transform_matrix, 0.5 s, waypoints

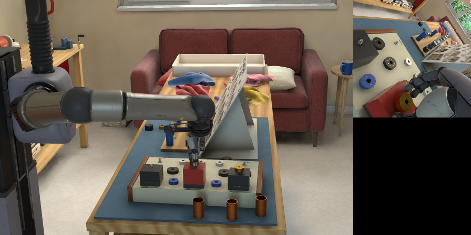R 518 -166 127, 0 0 -100, -17 99 0, 34, tips 13 16 104, 20 62 105, 5 63 105, -9 34 55. Base. Camera 664 -1568 718, -13 94 -31, 99 13 -3
matrix: -0.985 -0.172 0.002 0.518 -0.172 0.985 -0.003 -0.166 -0.001 -0.003 -1.000 0.127; gripper: 0.034; thumb: 0.013 0.016 0.104; index: 0.020 0.062 0.105; middle: 0.005 0.063 0.105; ring: -0.009 0.034 0.055
base: 0.000 0.000 0.000

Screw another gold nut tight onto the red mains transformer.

matrix: -0.819 -0.574 0.002 0.518 -0.574 0.819 0.000 -0.165 -0.002 -0.001 -1.000 0.127; middle: 0.005 0.062 0.105; ring: -0.009 0.034 0.054
